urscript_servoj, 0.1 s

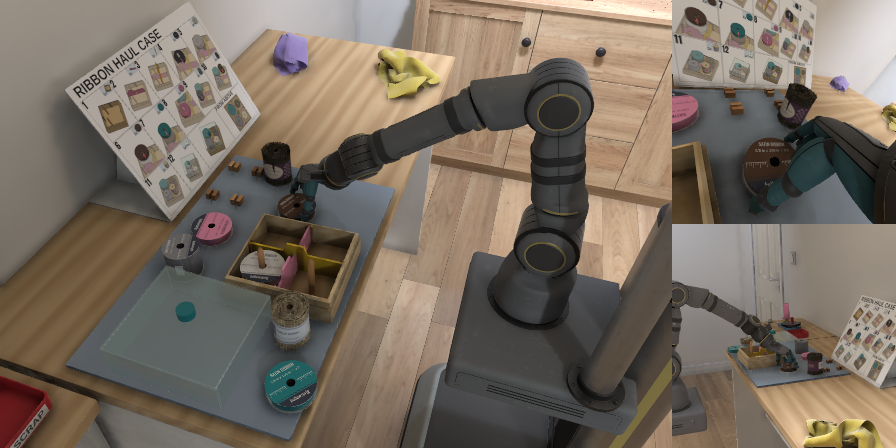R joints 5 4 11 120 -54 28 112, 520 -6 32, 34 23 -91, 57 -82 0, 56, tips 13 -9 104, 13 84 105, 5 37 62. Torso joints 386. Base. Camera 180 770 749, 24 -70 -67, -95 -32 0
servoj([0.0867, 0.0738, 0.1845, 2.0958, -0.9483, 0.4845, 1.9490])
rq_move(77)
set_thumb([0.013, -0.009, 0.104])
set_index([0.013, 0.084, 0.105])
set_middle([0.005, 0.037, 0.062])
set_torso([0.386])
set_base([0.000, 0.000, 0.0000])

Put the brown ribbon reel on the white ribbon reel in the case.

servoj([0.0794, 0.0977, 0.1818, 2.0946, -0.9914, 0.4755, 1.9978])
rq_move(139)
set_thumb([0.013, -0.001, 0.104])
set_index([0.013, 0.080, 0.105])
set_base([0.000, 0.000, -0.0001])
